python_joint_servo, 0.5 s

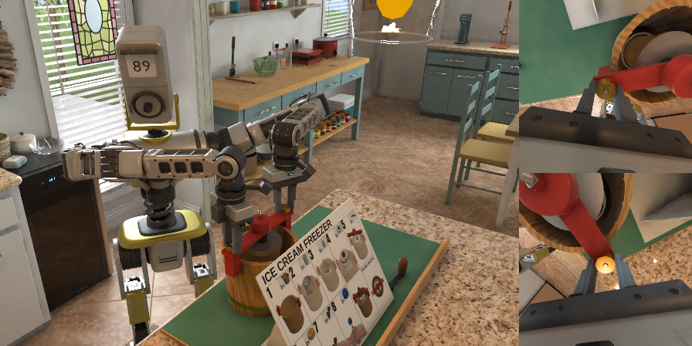R joints 110 -17 -97 39 -68 97 -51, 488 110 235, 0 0 -100, 96 29 0, 30. L joints -30 118 46 116 -63 90 53, 356 294 235, -1 0 -100, 17 -99 0, 30. Torso joints 478. Base. Camera 1357 -123 824, -86 30 -41, 33 94 0
right.servo_j([1.913, -0.298, -1.694, 0.675, -1.195, 1.691, -0.889])
right.gripper.move(0.030)
left.servo_j([-0.526, 2.054, 0.800, 2.030, -1.104, 1.579, 0.933])
left.gripper.move(0.030)
torso.move(0.478)
base.move(0.000, 0.000, 0.000)

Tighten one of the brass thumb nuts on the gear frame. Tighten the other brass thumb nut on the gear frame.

right.servo_j([1.931, -0.312, -1.735, 0.649, -1.143, 1.685, -0.074])
right.gripper.move(0.025)
left.servo_j([-0.592, 2.035, 0.885, 2.023, -1.126, 1.605, 0.119])
left.gripper.move(0.025)
torso.move(0.476)
